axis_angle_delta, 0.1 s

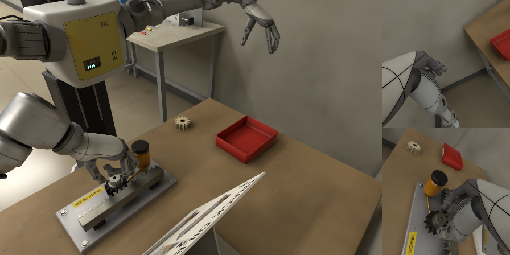R 578 -329 87, -2 0 -100, 52 86 -1, 38, tips 14 23 134, 25 78 135, 7 78 135, -11 43 72. L 607 364 212, 0 0 -100, -100 0 0, 104, tips 9 10 133, 25 -112 135, 7 -113 135, -11 -113 131. Base. Camera 967 -545 542, -47 64 -61, 80 60 1

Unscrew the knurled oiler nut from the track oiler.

right position: -0.1 0.2 -0.8; rotation: 0.01 -0.06 -1.00 15.3; gripper: 3.9; thumb: 0.0 -0.1 0.0; index: 0.0 0.0 0.0; middle: 0.0 0.0 0.0; ring: 0.0 0.0 0.0
left position: 0.0 0.1 0.0; rotation: 0.01 -0.98 0.18 0.1
base: 0.0 0.0 0.0
